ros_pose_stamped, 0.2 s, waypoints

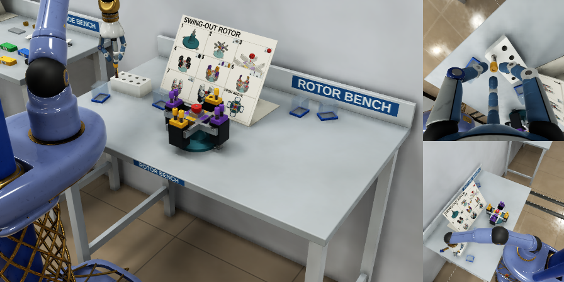R 545 235 128, 0 1 -100, 40 -92 -1, 24, tips 0 -20 147, 17 10 147, -17 9 147. Base. Camera -783 -1144 943, 69 49 -53, 57 -82 -1
pose: {position: {x: 0.5451, y: 0.2349, z: 0.1283}, orientation: {x: -0.979, y: -0.204, z: 0.000, w: 0.003}}
gripper: {position: 0.0236}
thumb: {thumb_x: 0.0000, thumb_y: -0.0200, thumb_z: 0.1470}
index: {index_x: 0.0168, index_y: 0.0101, index_z: 0.1466}
middle: {middle_x: -0.0174, middle_y: 0.0094, middle_z: 0.1468}
base: {forward: 0.0000, left: 0.0000, turn_left: 0.000}

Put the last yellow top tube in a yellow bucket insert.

pose: {position: {x: 0.5455, y: 0.2354, z: 0.1104}, orientation: {x: -0.979, y: -0.204, z: -0.002, w: 0.005}}
gripper: {position: 0.0226}
index: {index_x: 0.0169, index_y: 0.0102, index_z: 0.1466}
middle: {middle_x: -0.0171, middle_y: 0.0094, middle_z: 0.1467}
base: {forward: 0.0001, left: -0.0002, turn_left: 0.000}
